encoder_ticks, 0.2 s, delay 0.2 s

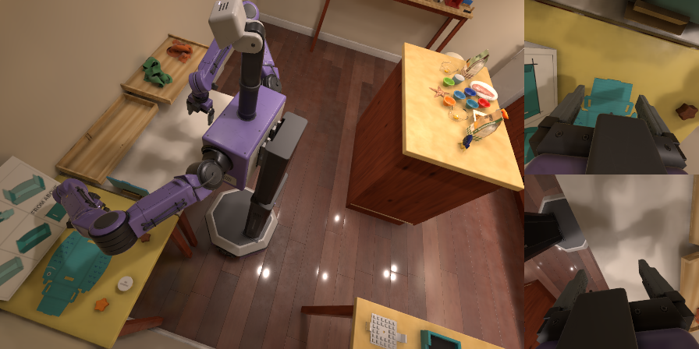R joints 133 36 63 139 -50 -78 24, 316 -83 1002, 10 0 -99, 99 0 10, 94. L joints 132 72 22 96 -59 -74 -43, 455 473 855, -1 0 -100, -98 -20 1, 94. Torso joints 755. Base. Camera -180 543 1865, 11 -49 -86, -89 -43 13
3564,2456,2762,3624,1485,1156,2317,94,3548,2872,2302,3145,1372,1208,1553,94,755,0,0,2048

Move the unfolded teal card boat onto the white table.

3563,2456,2762,3624,1484,1156,2317,94,3440,2828,2315,3117,1348,1329,1519,94,755,0,0,2048
